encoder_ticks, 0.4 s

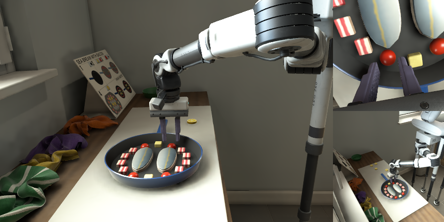R joints -69 106 99 126 82 73 -144, 628 50 55, 0 0 -100, 100 0 0, 30. Torso joints 580. Base. Camera 538 806 391, 12 -94 -31, -99 -11 -6
1264,3258,3175,3478,2975,2880,408,30,580,0,0,2048

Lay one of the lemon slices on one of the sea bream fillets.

1397,3278,3113,3454,2920,2924,412,30,580,0,0,2048
